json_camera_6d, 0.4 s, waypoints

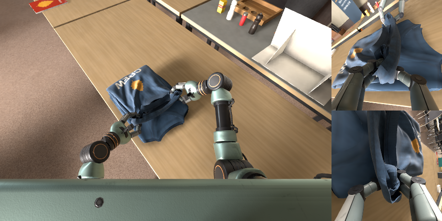R 45 -74 749, -66 11 74, -47 -83 -29, 1, tips 0 -7 142, 12 11 145, -12 12 146. L -123 41 681, 44 -41 80, 53 84 14, 7, tips 0 12 145, 12 -12 147, -12 -13 147. Base. Head 0 60. Camera 1482, 0 -50 -87
{"right": {"position": [0.045, -0.074, 0.749], "rotation": [-0.589, 0.540, -0.601, -0.468, -0.835, -0.291], "gripper": 0.001, "thumb": [0.000, -0.007, 0.142], "index": [0.012, 0.011, 0.145], "middle": [-0.012, 0.012, 0.146]}, "left": {"position": [-0.123, 0.041, 0.681], "rotation": [0.726, -0.368, -0.582, 0.532, 0.836, 0.136], "gripper": 0.007, "thumb": [0.000, 0.012, 0.145], "index": [0.012, -0.012, 0.147], "middle": [-0.012, -0.013, 0.147]}, "base": [0.000, 0.000, 0.000], "head": [0.000, 1.050]}

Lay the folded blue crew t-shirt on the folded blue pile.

{"right": {"position": [0.046, -0.072, 0.748], "rotation": [-0.596, 0.539, -0.595, -0.463, -0.836, -0.294], "gripper": 0.015, "thumb": [0.000, -0.018, 0.146], "index": [0.012, 0.017, 0.147], "middle": [-0.012, 0.017, 0.147]}, "left": {"position": [-0.121, 0.043, 0.679], "rotation": [0.724, -0.369, -0.583, 0.533, 0.835, 0.134], "gripper": 0.016, "thumb": [0.000, 0.017, 0.145], "index": [0.012, -0.016, 0.147], "middle": [-0.012, -0.016, 0.146]}, "base": [0.000, 0.000, 0.000], "head": [0.000, 1.049]}
